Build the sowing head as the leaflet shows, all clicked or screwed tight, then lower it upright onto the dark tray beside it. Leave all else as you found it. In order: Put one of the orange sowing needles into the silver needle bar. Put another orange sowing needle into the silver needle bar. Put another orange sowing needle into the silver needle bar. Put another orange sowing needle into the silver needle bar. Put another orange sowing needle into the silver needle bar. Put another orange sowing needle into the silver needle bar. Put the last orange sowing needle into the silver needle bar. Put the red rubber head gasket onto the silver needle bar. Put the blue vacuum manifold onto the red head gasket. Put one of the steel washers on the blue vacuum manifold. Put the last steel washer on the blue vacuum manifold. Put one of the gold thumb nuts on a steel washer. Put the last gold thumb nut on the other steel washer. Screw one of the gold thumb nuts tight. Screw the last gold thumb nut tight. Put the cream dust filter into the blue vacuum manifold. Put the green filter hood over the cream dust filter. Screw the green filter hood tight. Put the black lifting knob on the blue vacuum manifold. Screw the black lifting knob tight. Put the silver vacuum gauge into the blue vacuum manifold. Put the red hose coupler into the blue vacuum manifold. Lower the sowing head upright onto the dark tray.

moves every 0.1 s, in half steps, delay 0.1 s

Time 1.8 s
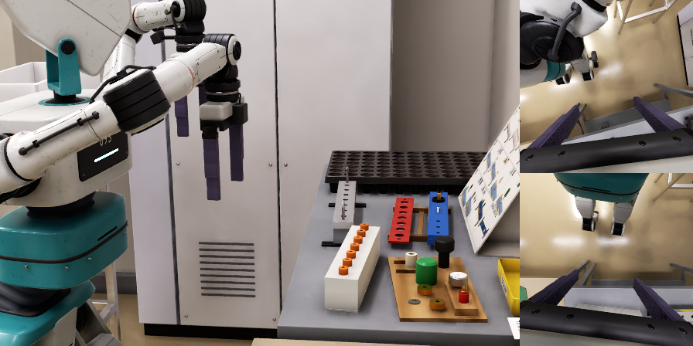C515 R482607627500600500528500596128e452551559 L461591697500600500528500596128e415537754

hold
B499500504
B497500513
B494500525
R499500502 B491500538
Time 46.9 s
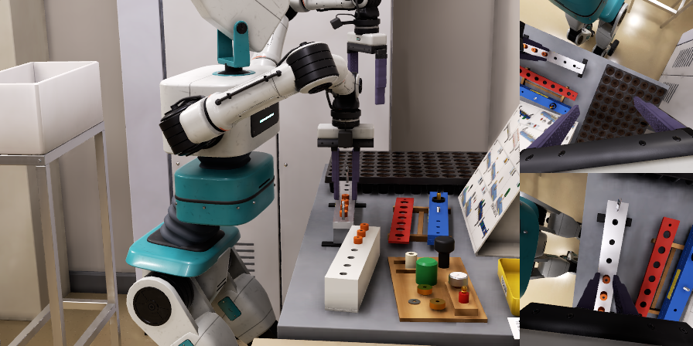C515 R548637709500600500599500487031e525550640 L568591780500600500461500592128e514530832

R500484500
R501466498
R500440496e481470493
R500422487e473464487
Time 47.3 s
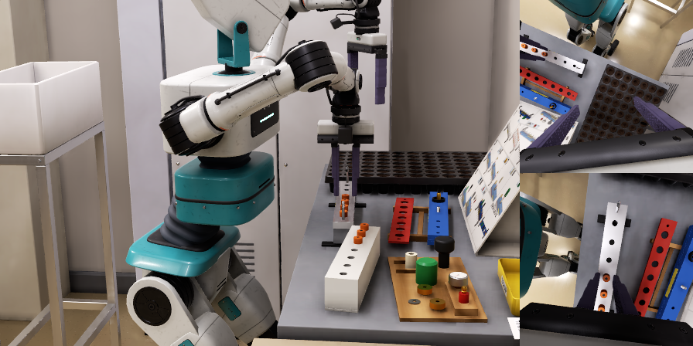C515 R548632709500600500599500487031e523547639 L568591780500600500461500592128e514529832

R499432462
R497458434
R497486407
R497508389
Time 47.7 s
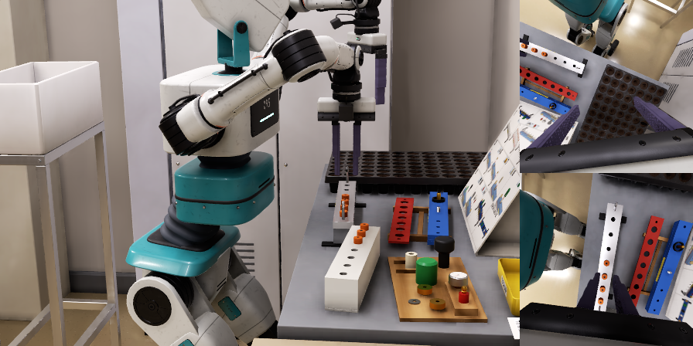C515 R547620698500600500599500487031e515544627 L568591780500600500461500592128e514530833

R499518381e445524412
R497518380e438526418
R497516380e435530425
R497518380e436532437
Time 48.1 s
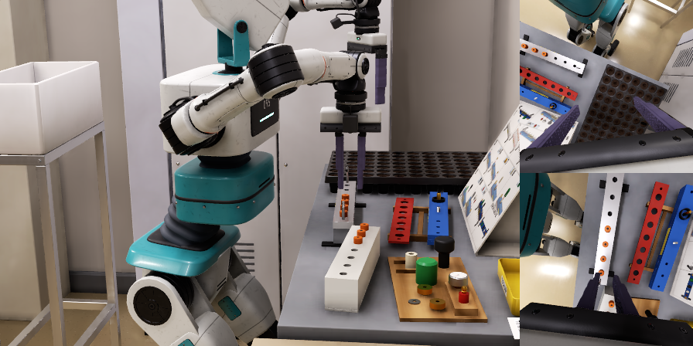C515 R547623672500600501599500487031e501551609 L568591780500600500461500592128e514529833

R497518380e433534442
R498516383e436534450
R499516390e443528462
R498514401
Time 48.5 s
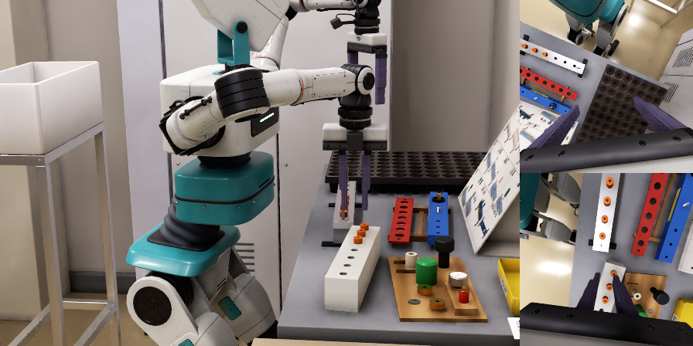C515 R547627646500600501599500487031e487558597 L568591780500600500461500592128e514529833

R499508426
R500506455
R501504480
hold
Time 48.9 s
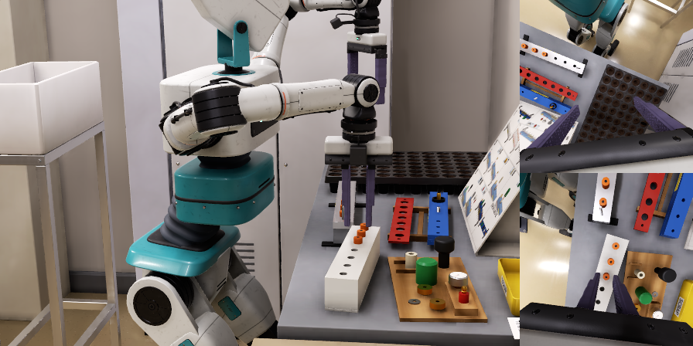C515 R546629632500600500599500487031e481562594 L568591780500600500461500592128e514529833

hold
hold
hold
hold
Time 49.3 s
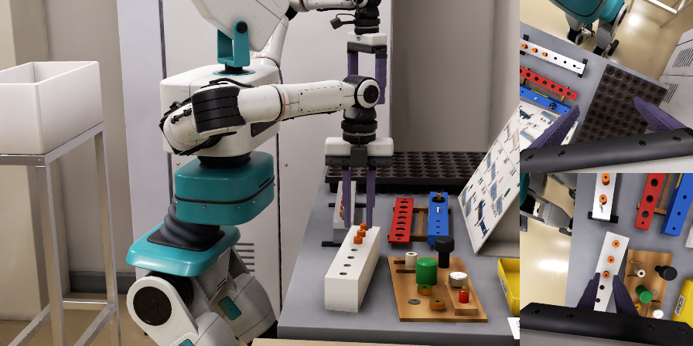C515 R546629631500600500599500487031e481562594 L568591780500600500461500592128e514529832

hold
R500516500
R500534500501500498500
R500538500
R500530500
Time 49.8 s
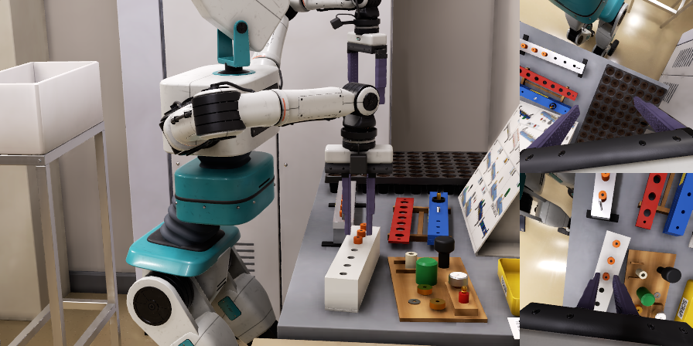C515 R546634631500600500599500487031e481564594 L568591780500600500461500592128e514529832

R500518500
hold
hold
R502500501500500500470
hold
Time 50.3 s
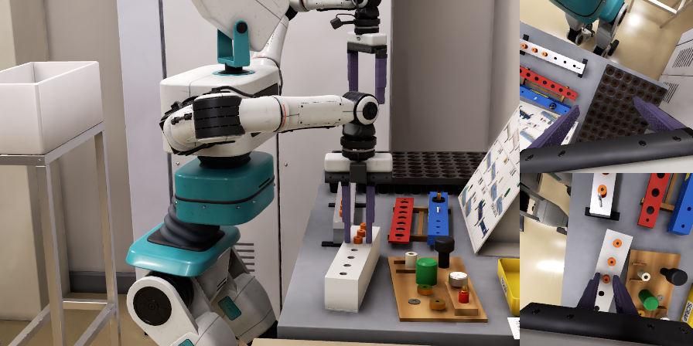C515 R546637631500600500599500487031e481565593 L568591780500600500461500592128e514529832

hold
hold
hold
hold
